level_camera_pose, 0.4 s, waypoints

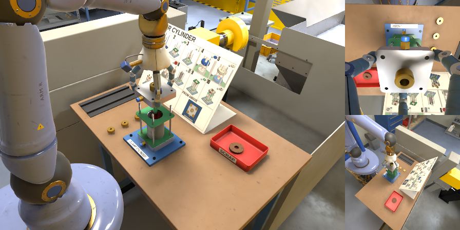R -41 429 628, 0 100 0, -20 0 98, 101, tips 0 -55 146, 54 33 146, -48 30 146. Base. Camera 646, 2 64 77, 100 -3 0
R490607407500600500480500598101t500500500i500500500m500500500 B500500500

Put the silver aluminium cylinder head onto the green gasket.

R489608407500600501480499598087t500529495i477479499m520484497
